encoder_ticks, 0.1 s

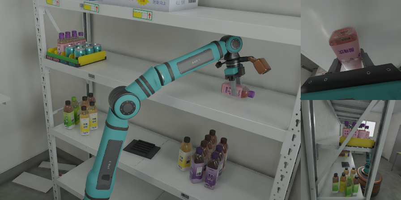R joints 48 9 60 -15 100 53, 472 -537 550, -8 -30 -95, 96 -26 0, 51. Base. Camera -874 -625 1043, 85 33 -40, 38 -92 5
2590,2150,2734,1873,3191,2656,51,0,0,2048

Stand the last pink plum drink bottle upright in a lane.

2584,2146,2757,1864,3183,2691,41,0,0,2048
